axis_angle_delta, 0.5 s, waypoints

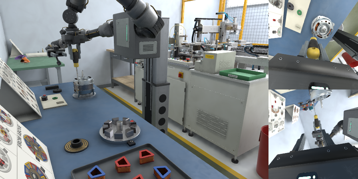R 505 -152 240, -17 98 -6, -98 -17 0, 55. L 443 68 249, -2 0 -100, -96 -29 1, 33. Base. Camera 596 1175 390, -40 -87 -30, -91 42 -1

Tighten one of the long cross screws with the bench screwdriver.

right position: 0.1 0.0 0.0
left position: 0.2 0.1 -0.2; rotation: -0.01 -0.01 -1.00 64.4; gripper: 0.0
base: 0.0 0.0 0.0
